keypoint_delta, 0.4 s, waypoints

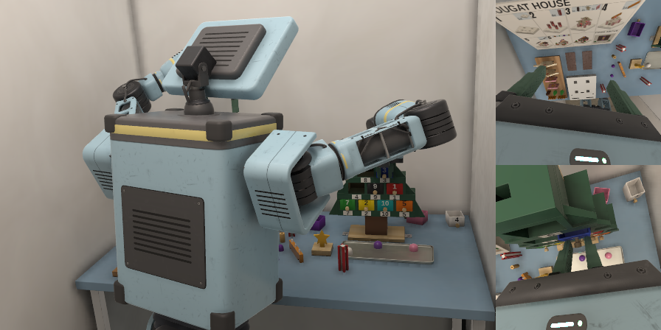R 381 530 1581, 14 85 51, 96 0 -28, 22. L -120 350 1783, 0 100 0, 83 0 -55, 110. Base. Camera 765, -2 28 96, 100 8 0

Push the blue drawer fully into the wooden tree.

R502499508 L500500500 B500500500
